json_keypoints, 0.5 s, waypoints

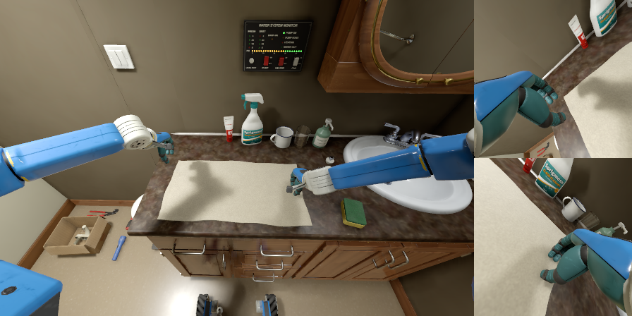R 557 -235 838, 1 0 -100, 100 -4 1, 32, tips 15 24 125, 20 71 125, 4 71 125. L 621 265 960, 0 0 -100, -100 0 0, 33, tips 15 -23 124, 21 -71 125, 4 -70 125. Base. Head 0 46. Camera 134 1 1451, 70 0 -72, 0 -100 0
{"right": {"points": [556.5, -235.1, 958.0, 531.5, -234.2, 837.8, 583.1, -236.3, 838.1], "thumb": [15.3, 24.2, 124.8], "index": [20.4, 70.7, 125.0], "middle": [3.8, 71.0, 125.3]}, "left": {"points": [620.5, 265.2, 1080.2, 594.6, 264.9, 960.1, 647.5, 264.9, 960.3], "thumb": [15.2, -22.7, 124.0], "index": [21.2, -70.9, 125.0], "middle": [4.3, -70.4, 124.9]}, "base": [0.0, 0.0, 0.000], "head": [0.001, 0.798]}

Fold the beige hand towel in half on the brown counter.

{"right": {"points": [575.7, -246.3, 1005.3, 550.1, -245.4, 885.1, 602.6, -247.6, 885.4], "thumb": [15.0, 23.4, 124.7], "index": [21.5, 70.6, 125.0], "middle": [3.7, 70.1, 125.3]}, "left": {"points": [620.9, 264.3, 1080.2, 594.9, 264.2, 960.1, 648.0, 264.1, 960.3], "thumb": [15.4, -22.4, 124.1], "index": [21.2, -70.7, 125.0], "middle": [4.3, -70.7, 124.6]}}
